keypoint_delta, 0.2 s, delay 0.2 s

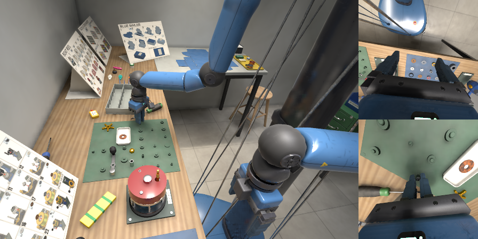R -142 616 772, 0 100 1, -54 1 -84, 14. L 202 453 244, 0 100 0, 21 0 -98, 94. Base. Camera 645, 6 61 79, 100 -9 0

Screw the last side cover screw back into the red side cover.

R500495500491500489507500513 L500500500
